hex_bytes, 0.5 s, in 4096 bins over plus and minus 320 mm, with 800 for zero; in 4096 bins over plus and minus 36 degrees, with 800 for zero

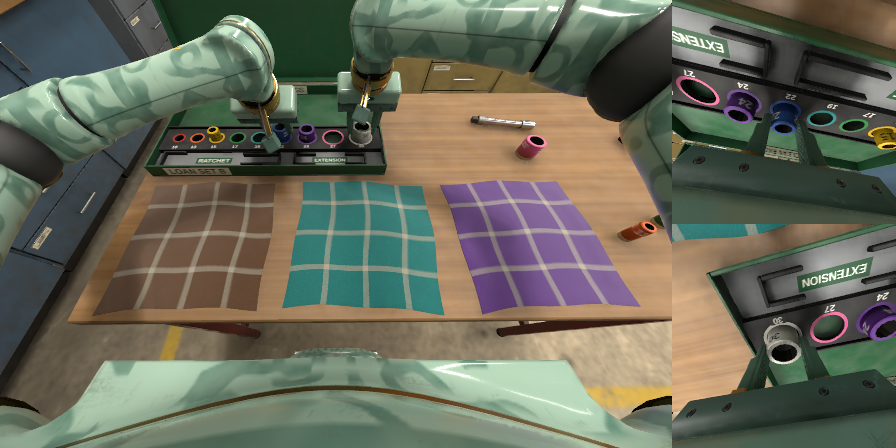R 59 333 442, 0 97 25, -100 0 -1, 41. L -127 330 436, 0 87 50, -100 0 -1, 34. Base. Head 0 60. Camera 383, 0 87 50, 100 0 0

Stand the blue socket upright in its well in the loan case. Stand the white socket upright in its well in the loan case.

7FF8058168017F17FFB6F80780080D800800800FF2800800800800800
